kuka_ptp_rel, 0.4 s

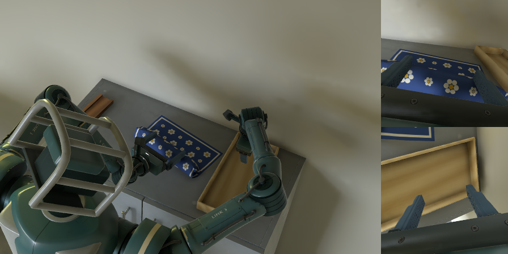R joints 113 38 -120 76 102 -64 -56, 618 -271 113, 32 1 -95, 95 -1 32, 76. L joints 95 10 -128 106 -2 -80 -55, 550 -19 60, 96 -21 -17, -22 -98 -1, 110. Torso joints 288. Base. Camera -602 -533 1483, 64 25 -73, 43 -90 7

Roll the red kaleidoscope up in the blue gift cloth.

R: PTP_REL {A1 -0.20, A2 -0.10, A3 -0.04, A4 -0.11, A5 -0.05, A6 0.15, A7 0.02}
L: PTP_REL {A1 -1.15, A2 0.41, A3 0.30, A4 -0.49, A5 -1.13, A6 0.34, A7 -0.36}
SET_torso({t1 1.5})
